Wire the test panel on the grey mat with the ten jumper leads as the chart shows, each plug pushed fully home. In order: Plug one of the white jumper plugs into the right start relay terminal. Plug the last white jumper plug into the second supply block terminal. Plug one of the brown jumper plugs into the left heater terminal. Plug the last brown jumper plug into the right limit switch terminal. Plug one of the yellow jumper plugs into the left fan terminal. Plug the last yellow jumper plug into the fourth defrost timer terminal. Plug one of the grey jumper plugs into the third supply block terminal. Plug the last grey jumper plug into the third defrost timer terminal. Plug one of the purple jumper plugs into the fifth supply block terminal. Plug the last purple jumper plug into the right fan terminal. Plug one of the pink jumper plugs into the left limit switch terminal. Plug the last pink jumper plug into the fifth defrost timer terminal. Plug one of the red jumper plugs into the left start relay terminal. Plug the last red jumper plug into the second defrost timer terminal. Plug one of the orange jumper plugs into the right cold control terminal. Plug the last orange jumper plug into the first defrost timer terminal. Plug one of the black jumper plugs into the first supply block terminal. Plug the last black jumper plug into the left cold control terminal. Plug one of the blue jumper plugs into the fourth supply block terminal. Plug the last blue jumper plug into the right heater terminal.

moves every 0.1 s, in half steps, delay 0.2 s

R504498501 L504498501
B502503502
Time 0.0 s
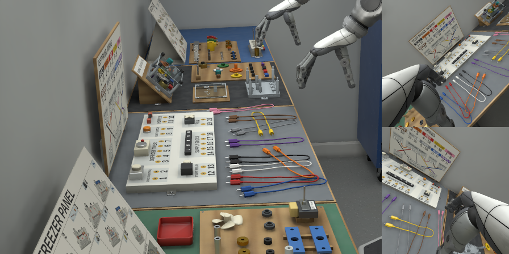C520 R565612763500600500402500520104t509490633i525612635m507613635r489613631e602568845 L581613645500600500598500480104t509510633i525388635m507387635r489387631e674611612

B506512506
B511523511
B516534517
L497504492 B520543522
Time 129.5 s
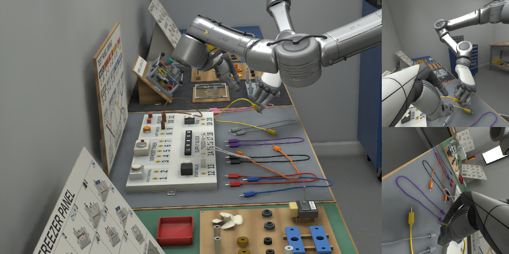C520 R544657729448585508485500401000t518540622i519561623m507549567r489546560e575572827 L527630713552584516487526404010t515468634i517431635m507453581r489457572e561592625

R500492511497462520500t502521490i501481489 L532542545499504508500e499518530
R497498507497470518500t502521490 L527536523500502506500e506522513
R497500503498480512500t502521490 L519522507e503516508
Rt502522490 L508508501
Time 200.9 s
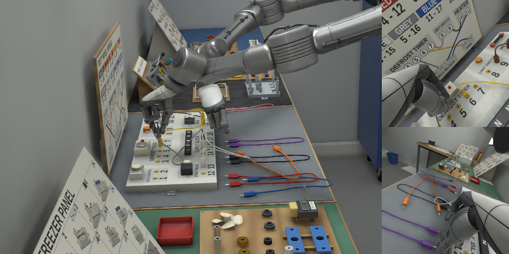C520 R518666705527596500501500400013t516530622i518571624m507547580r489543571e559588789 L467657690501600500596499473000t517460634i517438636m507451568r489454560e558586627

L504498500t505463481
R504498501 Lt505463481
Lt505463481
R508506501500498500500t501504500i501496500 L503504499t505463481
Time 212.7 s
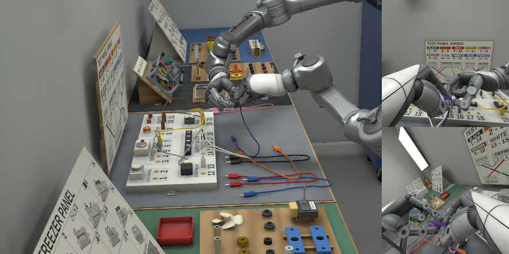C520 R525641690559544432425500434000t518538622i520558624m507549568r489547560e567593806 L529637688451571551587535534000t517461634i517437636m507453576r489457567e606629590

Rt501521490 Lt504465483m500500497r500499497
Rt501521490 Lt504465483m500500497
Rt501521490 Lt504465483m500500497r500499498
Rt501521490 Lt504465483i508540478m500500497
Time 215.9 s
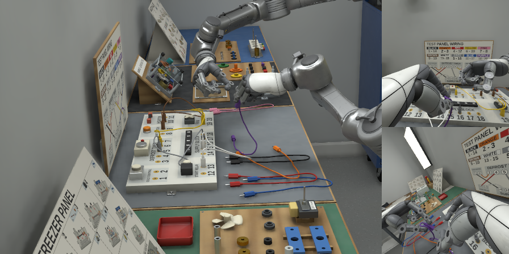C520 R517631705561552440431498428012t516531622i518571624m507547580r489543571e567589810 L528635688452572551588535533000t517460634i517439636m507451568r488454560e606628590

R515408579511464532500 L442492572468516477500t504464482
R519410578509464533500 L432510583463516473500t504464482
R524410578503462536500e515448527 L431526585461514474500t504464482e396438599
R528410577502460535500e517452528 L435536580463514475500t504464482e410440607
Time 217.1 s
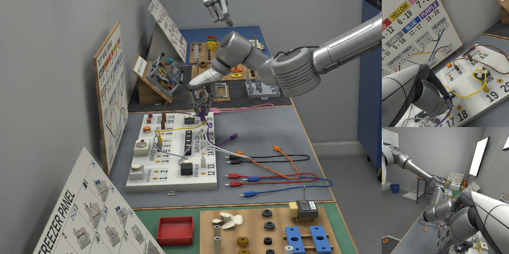C520 R525593748541588477492479403012t516531622i518571624m507547580r489543571e577561829 L499656721500600499600500499000t517460634i517439636m507451568r488454560e562603638

Lt504464482
Lt504464482
Lt504464482
Lt504464482
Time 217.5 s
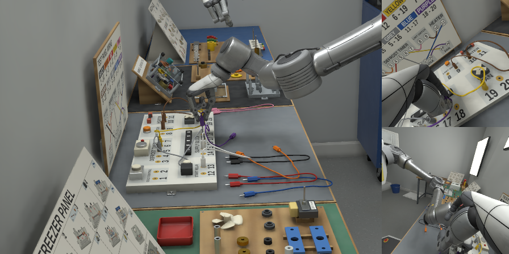C520 R525593748541588478492479403012t516531622i518571624m507547580r489543571e577561829 L499659722500600500600500499000t517460634i517439636m507451568r488454560e562605639

Lt504464482
R505498493 L503498493t504464482
Lt504464482
L502498494t504464482
Lt504464482
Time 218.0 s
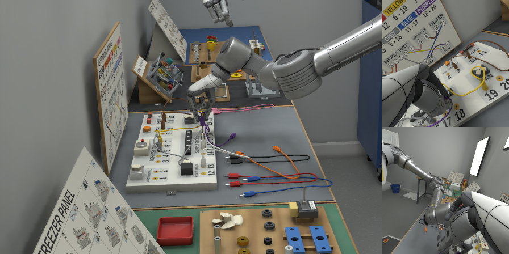C520 R525593747541588478492479403012t516531622i518571624m507547580r489543571e577561829 L499659721500600500600500499000t517460634i517439636m507451568r488454560e563605639

R501498498 Lt504464482
Lt504464482
Lt504464482
Lt504464482
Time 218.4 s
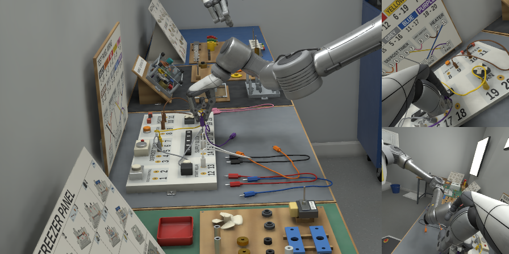C520 R525593747541588478492479403012t516531622i518571624m507547580r489543571e577561829 L499659721500600500600500499000t517460634i517439636m507451568r488454560e563605639

Lt504464482
Lt504464482
Lt504464482
Lt504464482
Lt504464482
Lt504464482
Lt504464482
Lt504464482
Lt504464482
Lt504464482
Lt504464482
Lt504464482
Lt504464482
Lt504464482
Lt504464482
Lt504464482
Lt504464482
Lt504464482
Lt504464482
Lt504464482
Lt504464482
Lt504464482
Lt504464482
Lt504464482
Lt504464482
Lt504464482
Lt504464482
Lt504464482
Lt504464482
Lt504464482
Lt504464482
Lt504464482
Lt504464482
Lt504464482
Lt504464482
Lt504464482
Lt504464482
Lt504464482
Rt499496504i499506505 Lt504464482
Rt496483511i498521511 Lt504464482
Rt494469511i498531510 Lt504464482
Rt494466505i500531503 Lt504464482
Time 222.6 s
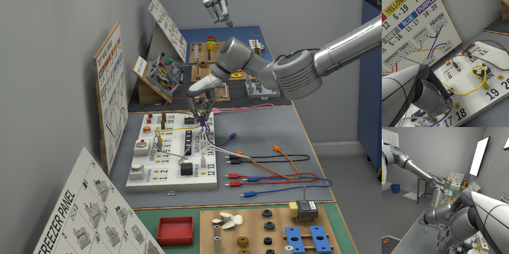C520 R525593747541588478492479403014t516530624i517573626m507547580r489543571e577561829 L499659721500600500600500499000t517460634i517438636m507451568r488454560e563605639

Lt504464482
Lt504464482
Lt504464482
Lt504464482
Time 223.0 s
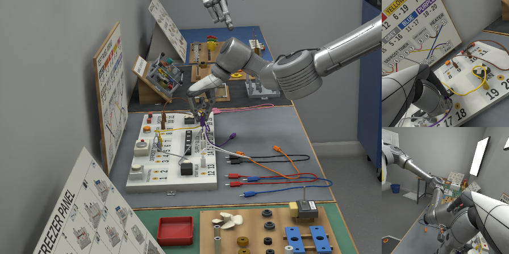C520 R525593747541588478492479403069t509493634i516610635m507547580r489543571e577561829 L499659721500600500600500499000t517460634i517438636m507451568r488454560e563605639

Rt500499500 Lt504464482
Lt504464482
Lt504464482
Lt504464482
Lt504464482
Lt504464482
Lt504464482
Lt504464482
Lt504464482
Lt504464482
L503502499510500502500t504464482
L505506498518500503500t504464482
L506508496522500504500t504464482
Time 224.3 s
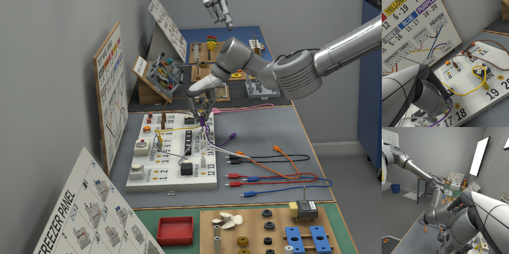C520 R525593747541588478492479403073t509490633i516612634m507547580r489543571e577561829 L499659721500600500600500499000t517460634i517438636m507451568r488454560e563605639

L504506495524500505500t504464482
L503508497516500504500t504464482
L503510499t504464482
L502510501502500501500t504464482
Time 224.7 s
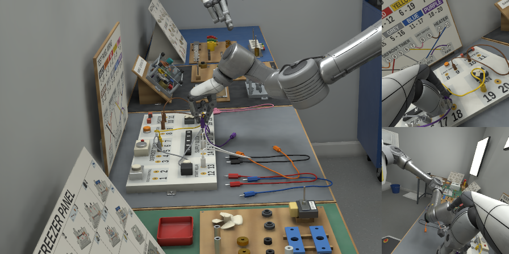C520 R525593747541588478492479403073t509490633i516612634m507547580r489543571e577561829 L500661721498599515600502499000t517460634i517438636m507451568r488454560e566610633

R503498499 L503510499t504464482
L503506497t504464482
L503504497t504464482
Lt504464482
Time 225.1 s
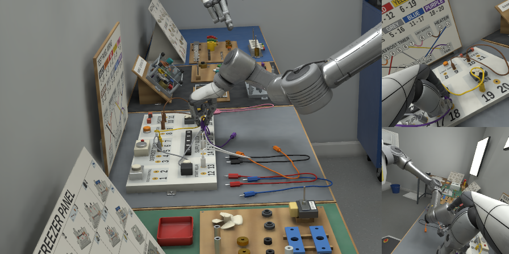C520 R525593747541588478492479403073t509490633i516612634m507547580r489543571e577561829 L500664721497598518600503499000t517460634i517438636m507451568r488454560e568612632

Lt504464482
L501502498t504464482
Lt504464482
Lt504464482
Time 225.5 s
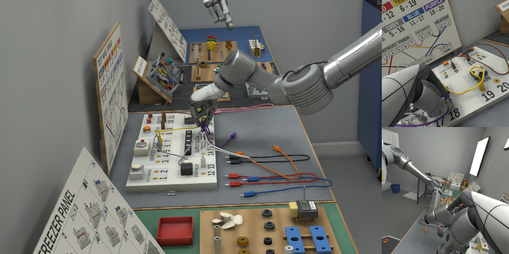C520 R525593747541588478492479403073t509490633i516612634m507547580r489543571e577561829 L500664721497598518600503500000t517460634i517438636m507451568r488454560e568613632

Lt504464482
L504506495504500501500t504464482
L505512493509500504500t504464482
L505516493t504465482
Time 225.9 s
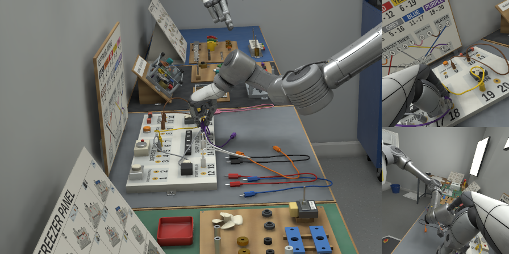C520 R525593747541588478492479403073t509490633i516612634m507547580r489543571e577561829 L500664721497598518600503499000t517460634i517438636m507451568r488454560e568613632

L502516494t504465482
L501518498t504465482
L501518498t504465483
L501518496t504465483
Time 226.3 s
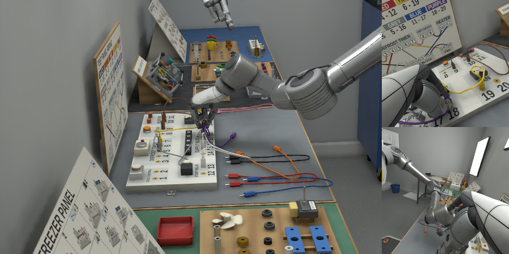C520 R526593747541588478493479403073t509490633i516612634m507547580r489543571e577561829 L500666721495597522600505500000t517459633i517438636m507451568r488454560e570615630

Lt504465483
Lt504465483
Lt504465482
Lt504465482
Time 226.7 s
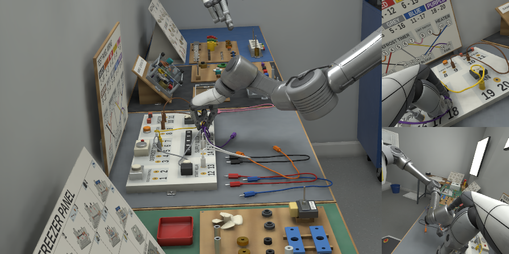C520 R525593747541588478492479403073t509490633i516612634m507547580r489543571e577562829 L500667721495597522600505499000t517460634i517438636m507451568r488454560e570616631

Lt504465482
Lt504465483
L503504497t503473489i506531485m500501502r501500502e497494501
L503498497t500491497i502511495m500501505r501501506
Lt499506500i500495499m500500507r501503510
L503498499t499509500i499492499m500501505
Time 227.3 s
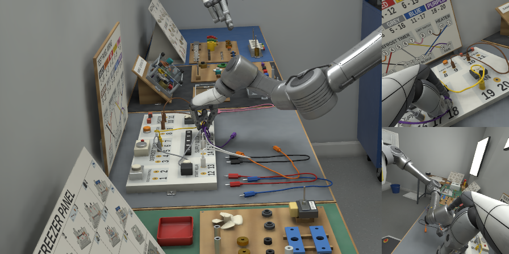C520 R525593747541588478492479403073t509490633i516612634m507547580r489543571e577561829 L500667721495597522600505500000t517460634i517438636m507452569r489454562e570615630

R505496498 L502494501t499509501i499492500m500500502r500501505
L502488505t499507501m500500502
L504478512i499499500m500500502
L503466520t500501500m499500502
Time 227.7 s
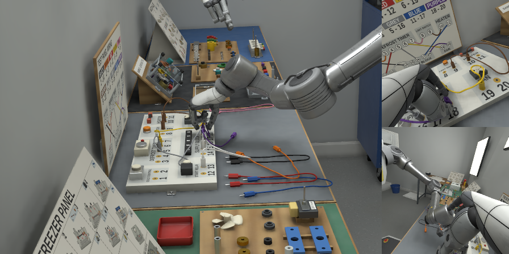C520 R525593747541588478492479403073t509490633i516612634m507547580r489543571e577561829 L500666721496598522600505500011t515469634i517430635m507453575r490457571e569615630

L503450531t500498500i500501500m499500502
L503436536m500500502
L503426525m500500502e476460519
L503420508t500499500m500500502e477456504
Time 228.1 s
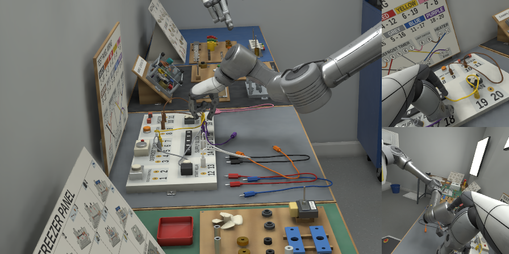C520 R525593747541588478492479403073t509490633i516612634m507547580r489543571e577561829 L500658727495597522600505500013t515470634i516430635m506453578r490457572e567612634

L503424499e481460499
L501436496
L501460498
hold
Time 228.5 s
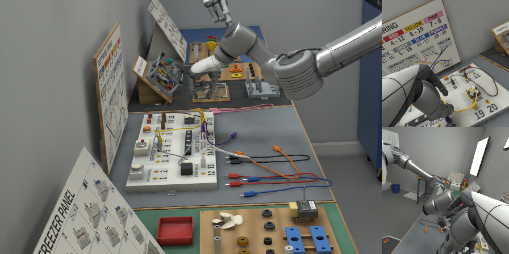C520 R525593747541588478492479403073t509490633i516612634m507547580r489543571e577561829 L500643729495597522600505500011t515469634i516430635m507453580r490457572e563604635

hold
hold
L503498497
hold
hold
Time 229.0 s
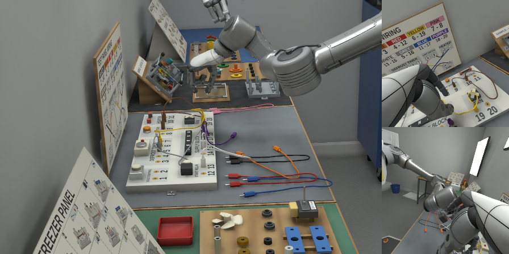C520 R525593747541588478492479403073t509490633i516612634m507547580r489543571e577561829 L500639729495598522600505500011t515469634i516430635m507453580r490457572e562601635

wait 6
Rt500501500i500494501 L508484495503506503500
Rt501505501i500491501 L514472492507512505500
R504502491502506501500t501508501i500489501 L519470484512520509500
R505510487502512501500t502510501i500490500 L527472480519530512500
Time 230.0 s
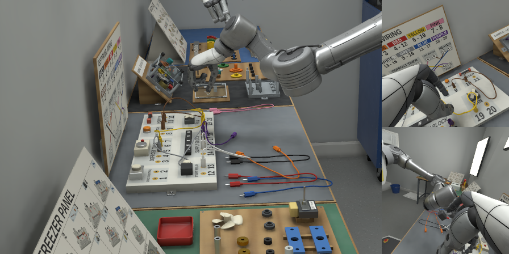C520 R525593747541588478492479403071t509490633i516608635m507547580r489543571e577561829 L501637729495597523600506497011t515469634i516430635m507453580r490457572e562601634

R505528487503524503500i500490497 L533474476524536511500
R506548485505538504500i500490494 L538476474528538511500e535510415
R506562485507548505500t501503498i500490491 L541478471529540509500
R506570485507554505500t501506499i500491491 L544482470529542507500
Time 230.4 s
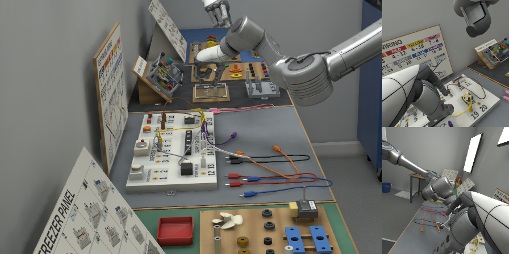C520 R525598745537589474480481404052t511502635i516593633m507547580r489543571e579562832 L506631726494592538596516476011t515469634i516430635m507453580r490457572e566603621

R505572487507556505500t502509496i501491495 L545488468531540503500
R503572486507556503500t502510493i501491498 L543494467532538500500
R503564486507552503500t503510490i501490500e514478509 L534500472527532497500
R508560486506546502500t502509492i500495500e508504507 L527504480520526497500
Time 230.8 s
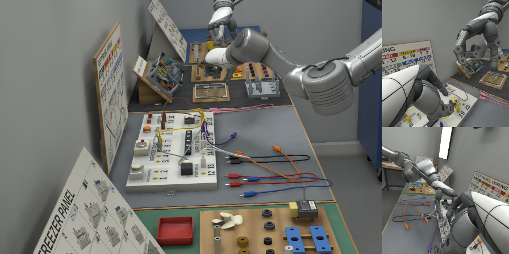C520 R525612742526591468448485416040t512508633i517581624m507547580r489543571e587561840 L515628721502584554586527456011t515469634i516430635m507453580r490457572e575603603

R511560483506544502500t502509496i500496500e506564507 L520508486516518498500e499470487
R511568483506550500500t501508499e506612502 L512514490510510497500e499472487
R506574483506556500500t501507500 L509516493e496480494
R504572484506558500500t501506500 L506506496
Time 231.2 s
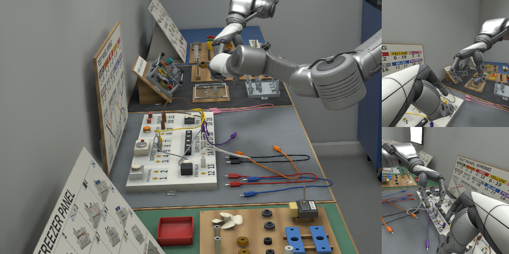C520 R526627738513594467419491442021t515522622i518572624m507547580r489543571e590564842 L522629717515573566576534445011t515469634i516430635m507453580r490457572e578597594

R505572482506556500500
R505574482507556498500t500502499i500497499
R504574484506556496500t500502500i500499500
R502572484506556496500e484590436
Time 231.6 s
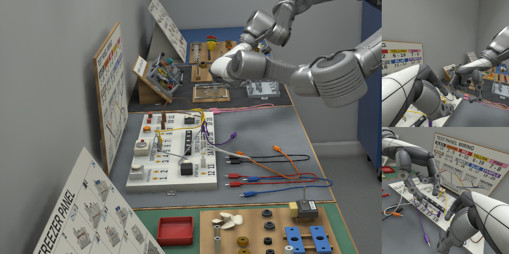C520 R526643735501595469402494479014t516529622i518571624m507547580r489543571e590589838 L522630716516573566576534444011t515469634i516430635m507453580r490457572e578596593

R503570486506554496500t500501500i500501500e485580434
R505566487506550496500e487574433
R504558489504542495500e493562441
R501546492503528497500e496542455
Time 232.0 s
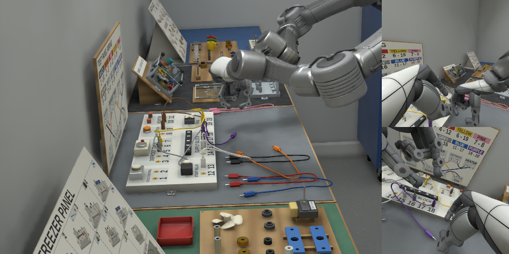C520 R526659733493596473402499519012t516531622i518571624m507547580r489543571e588609826 L522630716516573566576534444011t515469634i516430635m507453580r490457572e578596593

R501532496503516499500e499524474
hold
hold
hold
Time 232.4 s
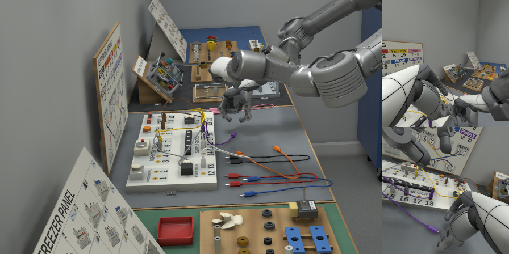C520 R526668731491597476407500536012t516531622i518571623m507547580r489543571e587619817 L522630716516573566576534444011t515469634i516430635m507453580r490457572e578596593

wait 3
R501498503 L502498505
R500500504 L504498506
hold
R504498501
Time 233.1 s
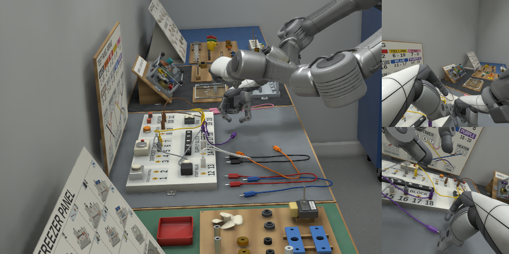C520 R526668731491597476407500536012t516531622i518571623m507547580r489543571e587619817 L522630717516573567576534444011t515469634i516430635m507453580r490457572e578596593

hold
R503498499
R499514491
R496530481
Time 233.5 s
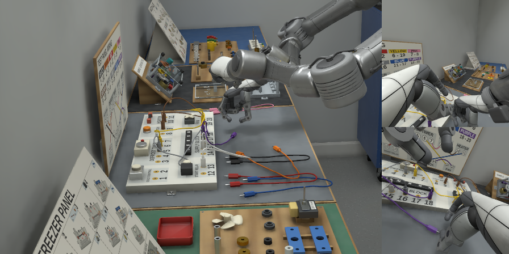C520 R526668732491597476407500536012t516531622i518571623m507547580r489543571e588619817 L523630717516573566576534444011t515469634i516430635m507453580r490457572e578596593

R496538481500502500500
R499536487499502502500
R502528494
R503518499
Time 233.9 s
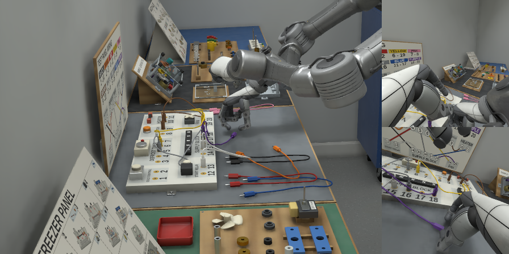C520 R525675728491597476407500537012t516531622i518571623m507547580r489543571e588622814 L522630717516573566576534444011t515469634i516430635m507453580r490457572e578596593

R502510501e497500497
hold
hold
hold
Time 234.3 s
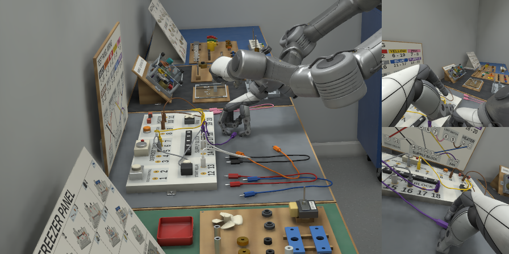C520 R525678728490597476407500537012t516531622i518571623m507547580r489543571e589624812 L523630717516573566576534444011t515469634i516430635m507453580r490457572e578596593

Rt500504500i500496500
hold
Rt501504500i501496500
Rt501504500i501496500
Rt501504500i501496500
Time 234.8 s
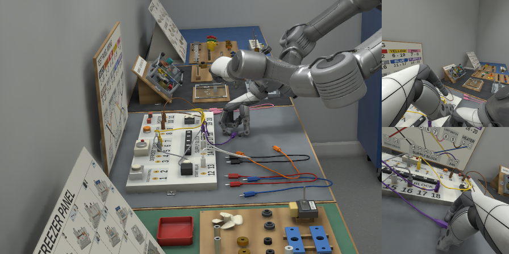C520 R525678728490597476407500537008t517534622i518568623m507547580r489543571e588624812 L523630717516573566576534444011t515469634i516430635m507453580r490457572e578596593

Rt501504500i500496500
Rt501504500i500496500
Rt500501500i500499500
Rt500504499i500496498m500500498r500500498
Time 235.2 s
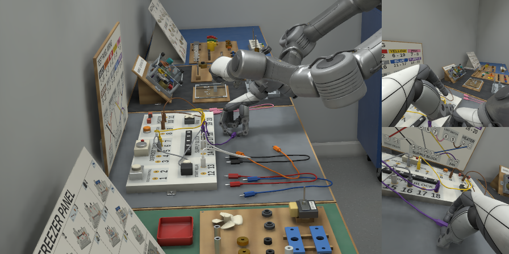C520 R525678728490597476407500537002t518538622i519564624m507547580r489543571e588624812 L523630717516573566576534444011t515469634i516430635m507453580r490457572e578596593

Rt500504498m500500497r500500497
Rt501505498i501495498m500500497r500500497
Rt500505499m500500497r500500497
Rt500504499m500500497r500501498
Rt500504499r500501498
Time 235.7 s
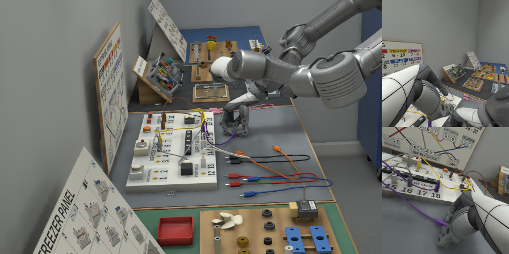C520 R525678728490597476407500537000t518538622i519564623m507547577r489543568e588624812 L523630717516573566576534444011t515469634i516430635m507453580r490457572e578596593

hold
hold
R502492501t500504499 L503494503
R502484501t500504499 L502488505
R502474501497500501500t500504499m500500501r500500501 L504488512503500499500
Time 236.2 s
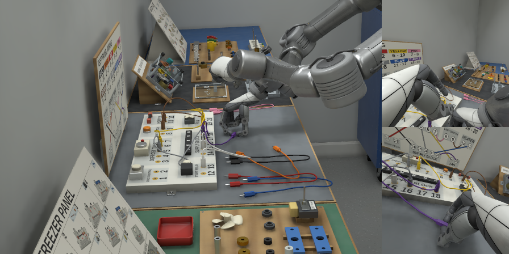C520 R525678728490597476407500537000t518539622i519564623m507547574r489544566e588624812 L523630717516573566576534444011t515469634i516430635m507453580r490457572e578596593

R504466501495498502500t500505499i500496499 L504494519
R504458506483496506500t500505498i500495498m500501500r499500500 L503500525503500499500
R505450510470494512500t500506498i501494498m500501498r500501498e531488553 L506504530504498500500
R505444519460492515500t500507497i501493497m500500497r500501497 L507508533
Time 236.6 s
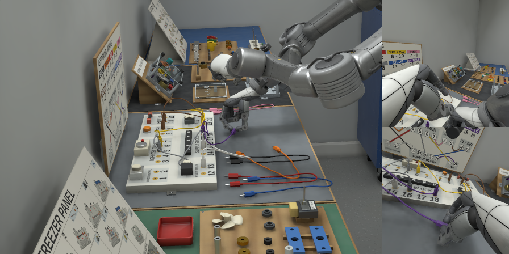C520 R525673728489596474407500537000t518540622i519562623m507547575r489544567e588623814 L523628719517572567576534445011t515469634i516430635m507453580r490457572e577597595

R505436526453490516500t500508497i501492497m500500497 L507512531504498500500
R507436533449490517500t500509496i501491496 L505512526
R507438537449490517500t500510496i502491496 L505512519
R508442540449490517500t500511496i502490495e585498556 L505512515502498501500
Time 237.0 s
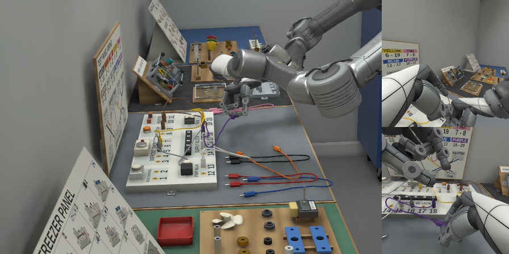C520 R525661731483584448405500531000t518540622i519562623m507547572r489545564e599621828 L523630726516570569577535446011t515469634i516430635m507453580r490457572e577605600

R508448541449490515500t500512496i502489495e582506542 L505510510
R506462534457492511500t501512495 L504504506
R503478525467494507500t500513495i502488494
R502490511481496504500t501514494i503487493
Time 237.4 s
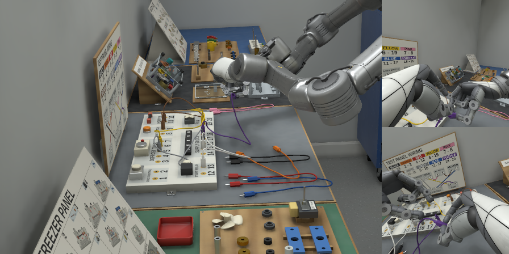C520 R526647738480557421403500524000t518540622i519561623m507547571r489545564e616620840 L524633729516569570577536447011t515469634i516430635m507453580r490457572e578610603

R501496503t501515494r500500499
Rt501515494m500501499
R503498499499502502500t500509496i500491496m500501498r500501498 L503498499
R503498499t500509496m500501498r500501498
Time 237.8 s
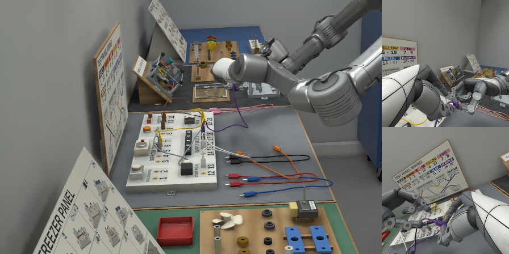C520 R526644741481544412402500521000t518541622i521561624m507547571r489545563e623623842 L524633730516569570577536448011t515469634i516430635m507453580r490457572e578611604

Rt500509496m500500498r500501498
Rt500509496
Rt500509496
Rt500509496
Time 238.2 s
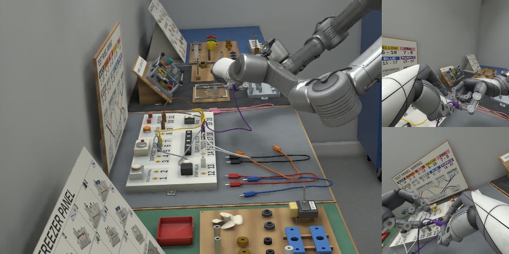C520 R526644741480544412402500522000t518541623i519561624m507549569r489546561e624624841 L524633730516569570577536448011t515469634i516430635m507453580r490457572e578611604

R501498496t500510496 L501498496
Rt500510496
Rt500510496
Rt500510496
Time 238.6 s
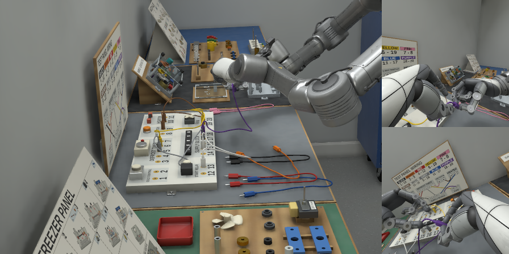C520 R526644741480544412402500522000t518540623i519561624m507548568r489547560e624624841 L524633730516569570577536448011t515469634i516430635m507453580r490457572e578611603

R503498499t500510496
Rt500510496
Rt500510496 L505504504499500502500
Rt500510496 L511514517500500506500
Rt500510496 L511522526499500508500
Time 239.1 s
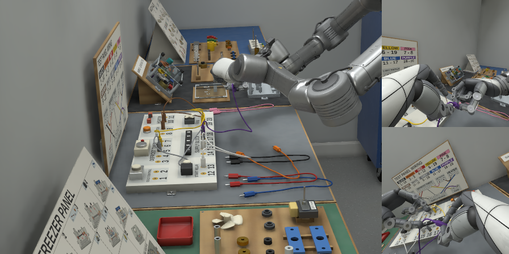C520 R526644741480544412402500522000t518540623i519561624m507548568r489547560e624624841 L524633730515569570577536448011t515469634i516430635m507453580r490457572e578611603

Rt500510496 L511526528
Rt500510496 L508522523
Rt500510496 L507516516
Rt500510496 L505508508
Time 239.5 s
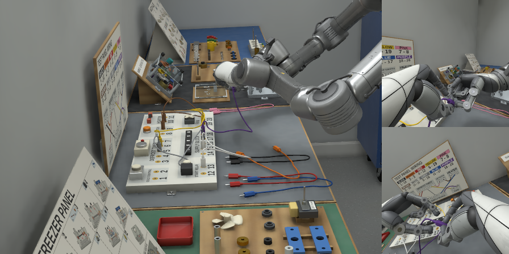C520 R526644741480544412402500522000t518540623i519561624m507548568r489547560e624624841 L525638735513570570576539447011t515469634i516430635m507453580r490457572e580617608

Rt500510496
Rt500510496 L503500499
Rt500510496
Rt500510496
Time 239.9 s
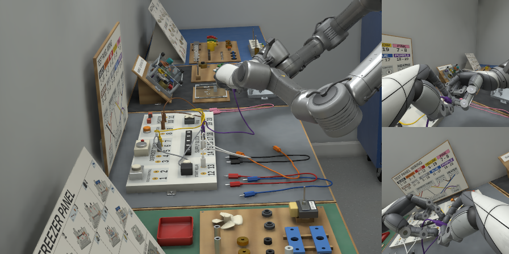C520 R526644741480544412402500522000t518540623i519561624m507548568r489547560e624624841 L526640737513570570576539447011t515469634i516430635m507453580r490457572e580620611

Rt500510496
Rt500510496
Rt500510496 Lt500498500i500502500
Rt500510496 Lt501495500i500505500
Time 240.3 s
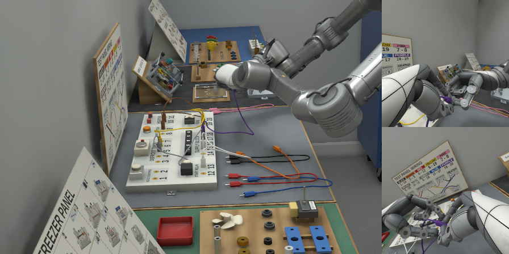C520 R526644741480544412402500522000t518540623i519561624m507548568r489547560e624624841 L526640737513570570576539447011t515469634i516430635m507453580r490457572e580620611

Rt500510496 Lt501495500
Rt500510496 Lt501495500i501506500
Rt500510496 Lt501495500i501507500
Rt500512495i502489495 Lt501495500i501508500
